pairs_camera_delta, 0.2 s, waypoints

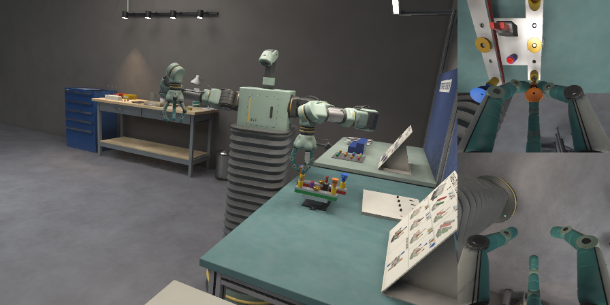R -286 -177 1751, -7 97 23, -94 -15 32, 63, tips 0 -39 147, 34 20 147, -34 20 147. L 306 71 1392, -7 97 23, 5 23 -97, 15, tips 0 16 145, 13 -8 145, -13 -7 144. Base. Camera 513, 7 -97 -23

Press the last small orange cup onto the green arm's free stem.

R: position x=+0 y=+0 z=+0 grip=-1 thumb thumb_x=+0 thumb_y=-1 thumb_z=+0 index index_x=+1 index_y=+0 index_z=+0 middle middle_x=+0 middle_y=+0 middle_z=+0 | L: position x=+1 y=+12 z=+2 rotation rx=-1.1 ry=+0.2 rz=-1.2 grip=-15 thumb thumb_x=+0 thumb_y=-20 thumb_z=-11 index index_x=-21 index_y=+16 index_z=-15 middle middle_x=+22 middle_y=+12 middle_z=-14 | base forward=-1 left=+0 turn_left=+0.0
